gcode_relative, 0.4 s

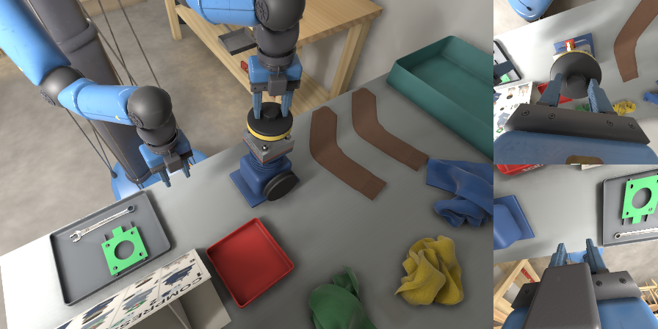R 491 -224 1011, 0 0 -100, -45 -89 0, 40. L 639 -37 1147, 0 0 -100, 80 60 0, 50. Base. Camera 827 -452 1589, -29 49 -82, 86 51 0

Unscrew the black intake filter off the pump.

T2 G91 G1 X0.4 Y0.3 Z-2.1 A0.0 B0.3 C0.0 S10.0
